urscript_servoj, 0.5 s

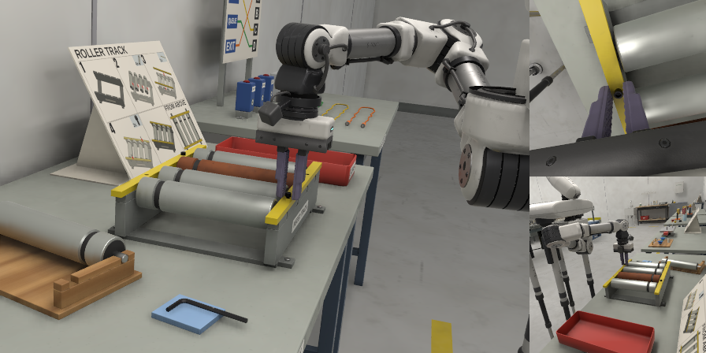R joints 80 111 -72 136 -63 87 151, 545 -29 100, 0 -1 -100, 100 -3 0, 14. Torso joints 528. Base. Camera 353 880 377, 24 -93 -27, -96 -27 9
servoj([1.3913, 1.9407, -1.2557, 2.3751, -1.0972, 1.5151, 2.6268])
rq_move(222)
set_torso([0.528])
set_base([0.000, 0.000, 0.0000])

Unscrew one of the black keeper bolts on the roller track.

servoj([1.3910, 1.9405, -1.2558, 2.3748, -1.0972, 1.5153, 2.6253])
rq_move(254)
